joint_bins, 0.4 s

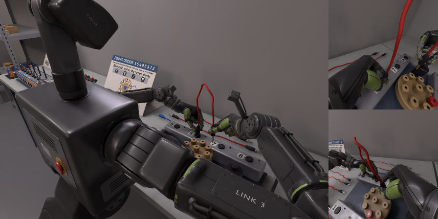R joints 32 86 -33 129 102 -38 45, 385 -195 186, -13 73 -67, 99 11 -7, 1, tips 16 36 124, 17 59 125, 7 45 62, -10 43 56, -22 41 51. L joints 56 25 -64 99 76 -45 45, 450 -98 109, -38 -66 -65, -86 50 -1, 3, tips 15 -33 123, 16 -58 125, 7 -45 63, -10 -43 56, -22 -42 51. Torso joints 430. Base. Camera -155 -435 602, 65 57 -50, 65 -76 -2

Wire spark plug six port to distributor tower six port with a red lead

131 100 120 132 88 123 157 0 127 132 126 129 125 126 128 128 128 128 128 128 128 128 128 128 128 128 128 128 128 128 0 128 128 128 128 128 128 128 128 128 128 128 128 128 128 128 128 128 128 128
